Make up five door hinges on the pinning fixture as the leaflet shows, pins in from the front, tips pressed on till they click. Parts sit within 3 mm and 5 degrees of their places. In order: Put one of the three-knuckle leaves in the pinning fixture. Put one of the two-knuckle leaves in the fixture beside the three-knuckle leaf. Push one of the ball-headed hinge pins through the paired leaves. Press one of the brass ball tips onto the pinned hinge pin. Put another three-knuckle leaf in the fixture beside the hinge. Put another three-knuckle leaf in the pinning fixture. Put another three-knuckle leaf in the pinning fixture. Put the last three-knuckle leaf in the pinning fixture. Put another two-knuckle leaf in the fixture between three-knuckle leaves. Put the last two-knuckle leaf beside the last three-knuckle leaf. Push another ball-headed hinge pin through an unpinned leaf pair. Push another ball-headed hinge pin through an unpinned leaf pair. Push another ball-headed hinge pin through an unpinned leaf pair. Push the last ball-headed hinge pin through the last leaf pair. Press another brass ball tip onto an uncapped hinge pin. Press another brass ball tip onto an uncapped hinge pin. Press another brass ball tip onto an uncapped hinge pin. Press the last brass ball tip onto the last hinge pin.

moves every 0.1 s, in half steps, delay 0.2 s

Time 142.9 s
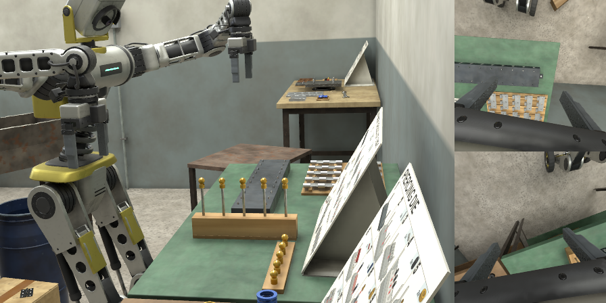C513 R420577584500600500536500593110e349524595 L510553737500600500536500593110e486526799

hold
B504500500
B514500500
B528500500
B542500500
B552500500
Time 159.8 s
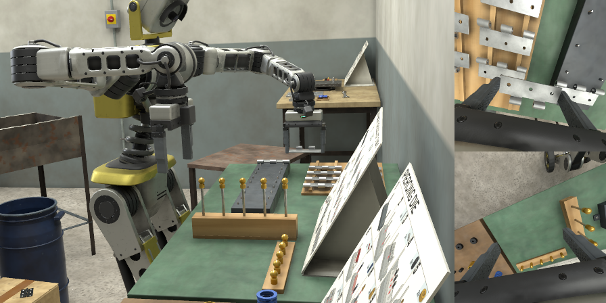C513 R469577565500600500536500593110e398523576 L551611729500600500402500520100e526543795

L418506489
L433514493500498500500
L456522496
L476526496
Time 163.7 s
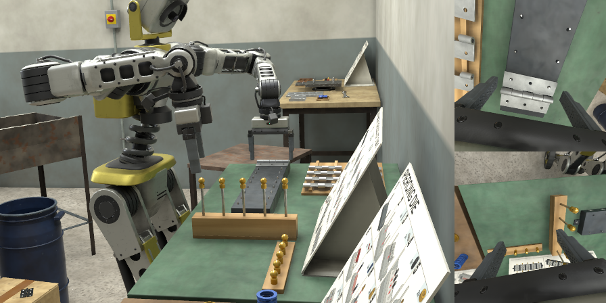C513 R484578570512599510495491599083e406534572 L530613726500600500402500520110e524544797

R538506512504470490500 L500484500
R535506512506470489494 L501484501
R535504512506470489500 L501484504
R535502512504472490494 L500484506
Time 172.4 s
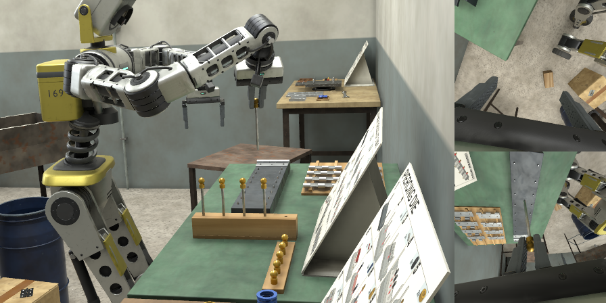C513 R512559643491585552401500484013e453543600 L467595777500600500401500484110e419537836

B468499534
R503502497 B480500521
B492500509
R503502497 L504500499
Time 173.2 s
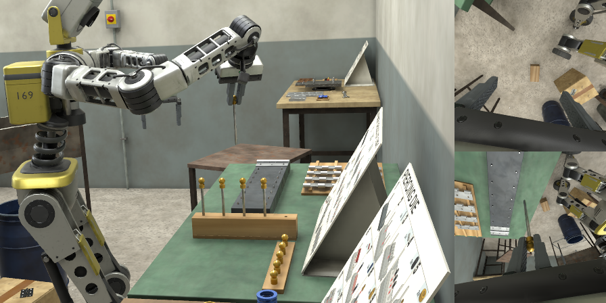C513 R502559658484585551404500471013e449543607 L440595785499600500404500471110e390537837

hold
R499506510496496496500
R496514521490492490500
R493524530486490483500
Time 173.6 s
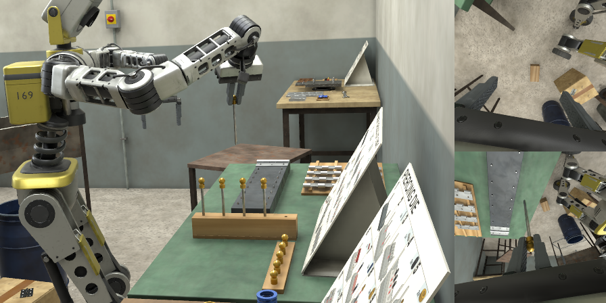C513 R501559659485585550404500471013e449543607 L440595785499600500404500471110e390537837

R495528534483488480500
R493530538481486479500
R495530542481484479500
R495530542481484479500
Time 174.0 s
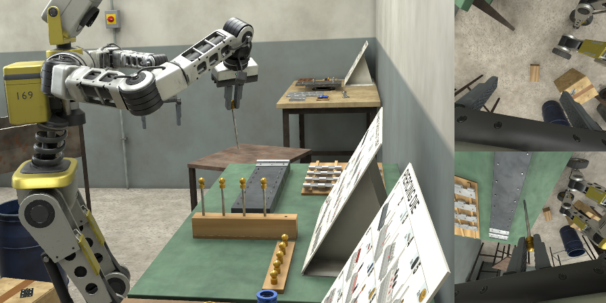C513 R500564665492592539408508462013e450544608 L439595785499600500404500471110e390537837

R495530542480484478500
R495530542480486478500
R495530542481486479500
R492530542481484479500
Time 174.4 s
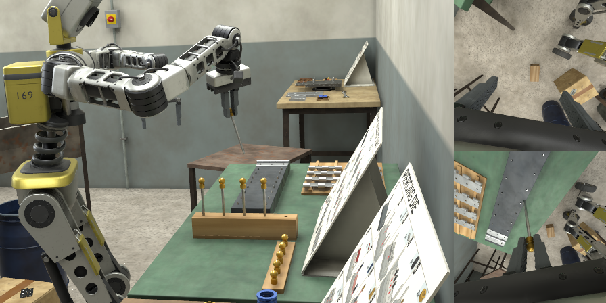C513 R499571675504597524415517449013e453545612 L439595785499600500404500471110e390537837

R492528542480484478500
R492526542480486478500
R495526542480486478500
R496528544480484478500
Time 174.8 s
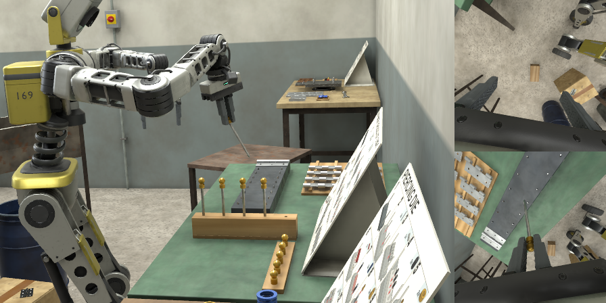C513 R497579686521597509426522436013e456547619 L439595785499600500404500471110e390537837

R496528544480484478500
R495526542480484478500
R495526542481484479500
R493524544481486479500e516498547
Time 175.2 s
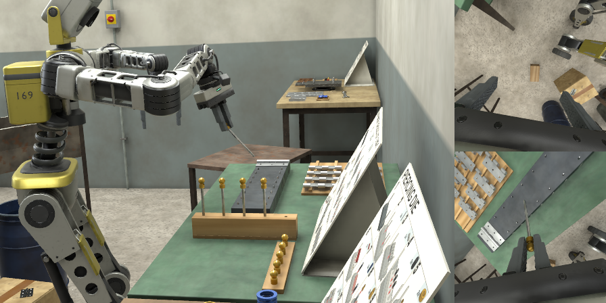C513 R497584694535594499437522425013e460548628 L439595785499600500404500471110e390537837

R493524544480486478500
R493526544480484478500
R493526544480484478500
R493526544480486478500
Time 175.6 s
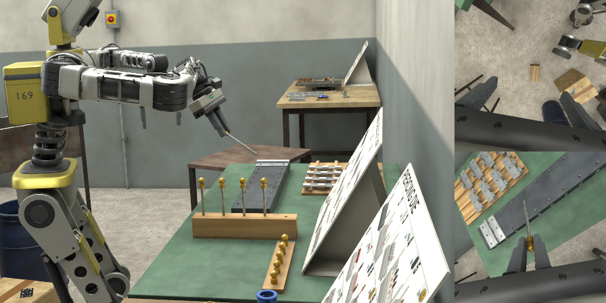C513 R495590704551586490450520416013e463548639 L439595785499600500404500471110e390537837

R493524547481486479500
R493522547481484479500
R493522547480484478500
R492530551481484479500
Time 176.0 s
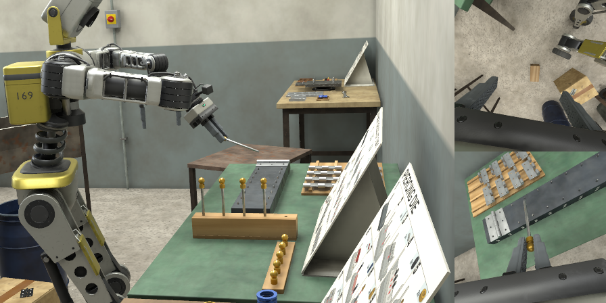C513 R494596715567572484465513407013e465550652 L439595785499600500404500471110e390537837

R492542557483486480500
R489556559487490485500
R486564559491492489500
R486560554491494492500
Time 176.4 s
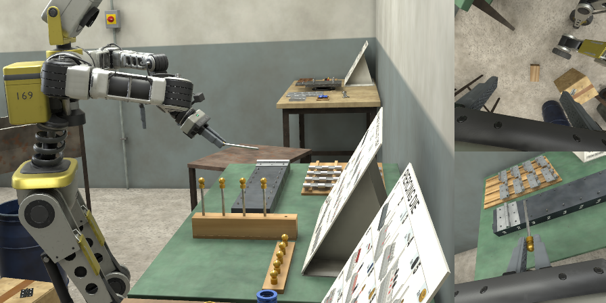C513 R492603726578560483475505403013e462554668 L439595785499600500404500471110e390537837

R488552547493494493500
R492542537496496496500
R493530527497496497500
R496516516
